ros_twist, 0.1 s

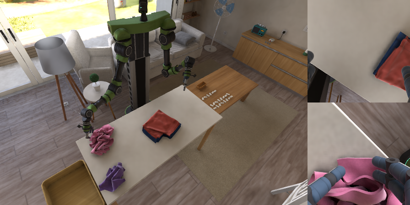R 375 -747 825, 0 0 -100, -84 55 0, 40, tips 0 -29 146, 12 28 146, -12 28 146. L 435 209 1081, 13 -12 -98, 74 -65 18, 126, tips 0 75 146, 12 -74 146, -12 -74 146. Base. Camera 1282 -689 2140, -56 36 -75, 50 87 5

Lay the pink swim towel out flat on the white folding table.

right_twist: {linear: {x: 0.019, y: 0.011, z: -0.034}, angular: {x: 0.00, y: 0.00, z: 0.00}}
right_gripper: {position: 0.040}
right_thumb: {thumb_x: 0.000, thumb_y: 0.000, thumb_z: 0.000}
right_index: {index_x: 0.000, index_y: 0.000, index_z: 0.000}
right_middle: {middle_x: 0.000, middle_y: 0.000, middle_z: 0.000}
left_twist: {linear: {x: 0.000, y: 0.000, z: 0.000}, angular: {x: 0.00, y: 0.00, z: 0.00}}
left_gripper: {position: 0.126}
left_thumb: {thumb_x: 0.000, thumb_y: 0.000, thumb_z: 0.000}
left_index: {index_x: 0.000, index_y: 0.000, index_z: 0.000}
left_middle: {middle_x: 0.000, middle_y: 0.000, middle_z: 0.000}
cmd_vel: {linear: {x: 0.000, y: 0.000}, angular: {z: 0.00}}
